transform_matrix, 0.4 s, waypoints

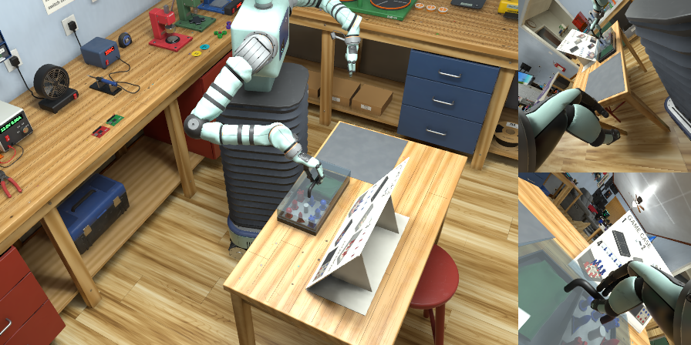R 265 -472 107, 24 -15 -96, 89 -35 28, 15, tips 12 24 105, 18 51 106, 4 52 105. L 324 159 143, 0 0 -100, -24 97 0, 16, tips 13 -19 105, 12 -59 105, 5 -36 62. Base. Camera 407 -1690 1320, -20 70 -69, 98 21 -6
right matrix: 0.380 0.893 0.242 0.265 0.923 -0.351 -0.154 -0.472 -0.053 0.282 -0.958 0.107; gripper: 0.015; thumb: 0.012 0.024 0.105; index: 0.018 0.051 0.106; middle: 0.004 0.052 0.105
left matrix: -0.971 -0.240 0.001 0.324 -0.240 0.971 -0.001 0.159 -0.001 -0.001 -1.000 0.143; gripper: 0.016; thumb: 0.013 -0.019 0.105; index: 0.012 -0.059 0.105; middle: 0.005 -0.036 0.062
base: 0.000 0.000 0.000

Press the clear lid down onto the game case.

right matrix: 0.380 0.893 0.242 0.265 0.923 -0.352 -0.154 -0.473 -0.053 0.282 -0.958 0.107; gripper: 0.024; thumb: 0.013 0.021 0.105; index: 0.018 0.057 0.105; middle: 0.004 0.058 0.105
left matrix: -0.971 -0.240 0.001 0.324 -0.240 0.971 0.000 0.159 -0.001 0.000 -1.000 0.143; gripper: 0.015; thumb: 0.013 -0.020 0.105
